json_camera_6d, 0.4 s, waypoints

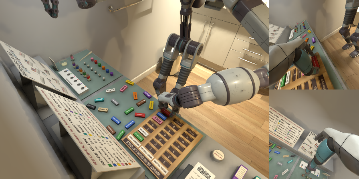R -267 -336 673, 5 70 72, -71 53 -47, 119, tips 21 -13 152, 30 130 154, 6 130 155. L 173 116 900, 4 70 71, 68 50 -53, 33, tips 21 -22 153, 21 -94 154, 9 -56 78. Camera 782, -4 -70 -71
{"right": {"position": [-0.267, -0.336, 0.673], "rotation": [0.704, 0.486, -0.518, -0.709, 0.527, -0.469], "gripper": 0.119, "thumb": [0.021, -0.013, 0.152], "index": [0.030, 0.130, 0.154], "middle": [0.006, 0.130, 0.155]}, "left": {"position": [0.173, 0.116, 0.900], "rotation": [0.732, -0.508, 0.454, 0.680, 0.502, -0.534], "gripper": 0.033, "thumb": [0.021, -0.022, 0.153], "index": [0.021, -0.094, 0.154], "middle": [0.009, -0.056, 0.078]}}

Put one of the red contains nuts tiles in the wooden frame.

{"right": {"position": [-0.267, -0.336, 0.673], "rotation": [0.704, 0.486, -0.519, -0.709, 0.528, -0.467], "gripper": 0.119, "thumb": [0.021, -0.013, 0.152], "index": [0.030, 0.130, 0.154], "middle": [0.006, 0.130, 0.155]}, "left": {"position": [0.173, 0.117, 0.903], "rotation": [0.730, -0.514, 0.450, 0.682, 0.502, -0.533], "gripper": 0.018, "thumb": [0.022, -0.036, 0.151], "index": [0.023, -0.081, 0.153], "middle": [0.009, -0.056, 0.078]}}
